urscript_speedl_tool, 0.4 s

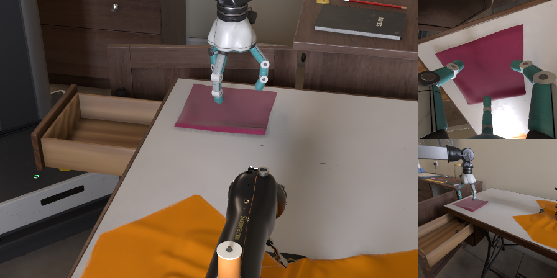R 45 651 1212, 1 100 0, 54 -1 -84, 95, tips 0 -56 147, 48 28 147, -48 28 147. Camera 1458, 0 54 84, 100 0 0

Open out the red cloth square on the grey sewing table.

speedl(in_tool([-0.024, -0.094, -0.001, 0.00, 0.00, 0.00]), a=5)
rq_move(130)
set_thumb([0.000, 0.033, 0.000])
set_index([-0.030, -0.017, -0.001])
set_middle([0.029, -0.017, 0.000])
